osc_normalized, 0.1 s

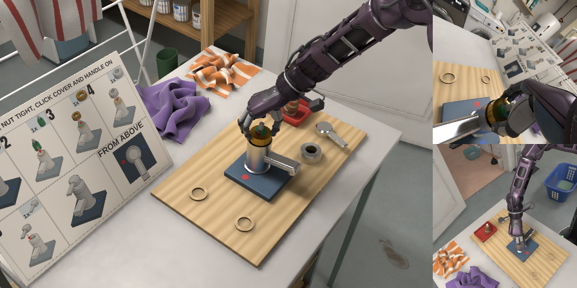R 427 -481 996, 0 0 -100, 98 19 0, 40, tips 11 12 104, 21 65 105, 5 66 105, -8 34 50, -17 33 45. Base. Camera 427 247 1683, 9 -70 -71, -99 -14 1

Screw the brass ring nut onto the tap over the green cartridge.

[0.000, 0.000, -0.006, 0.001, 0.000, -0.153, 0.37, 0.000, 0.000, 0.000, 0.000, 0.000, 0.000, 0.000, 0.000, 0.000, 0.000, 0.000, 0.000, 0.000, 0.000, 0.000, 0.000, 0.000, 0.000]
